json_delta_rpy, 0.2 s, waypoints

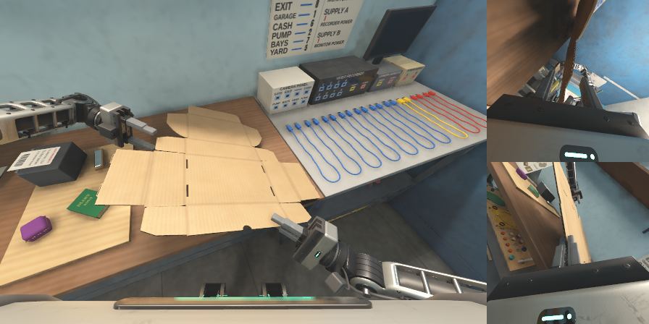R 252 -79 91, 51 85 7, 36 -29 89, 3. L 456 261 165, -27 -92 -29, 17 -35 92, 48. Base. Head 0 52. Camera 115 0 496, 62 0 -79, 0 -100 0

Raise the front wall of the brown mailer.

{"right": {"position": {"x": 0.0, "y": 0.1, "z": 0.3}, "rotation": {"roll": 0.3, "pitch": -0.2, "yaw": 0.0}, "grip": 0.00}, "left": {"position": {"x": 6.9, "y": -26.0, "z": -11.0}, "rotation": {"roll": 0.0, "pitch": 0.0, "yaw": 0.1}, "grip": 0.38}, "base": {"forward": -0.1, "left": -0.1, "turn_left": 0.0}}
